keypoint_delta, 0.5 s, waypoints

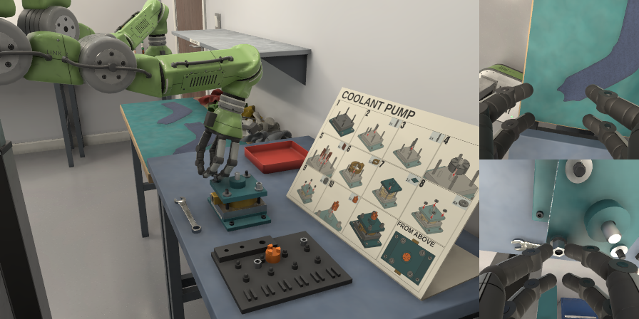R -71 385 866, -31 93 -21, 54 -1 -84, 10, tips 19 -13 146, 18 13 146, -18 11 145, -18 -11 145. L -280 312 1434, 0 100 0, 86 0 51, 55, tips 19 35 146, 18 -36 146, -18 -35 147, -18 35 146. Base. Camera 481, 0 38 93, 100 1 0

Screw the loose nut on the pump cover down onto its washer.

R504500471515500578467501591t500517492i500475488m500479490r500522490 L500500500t500500500i500499500m500500500r500500500 B500500500
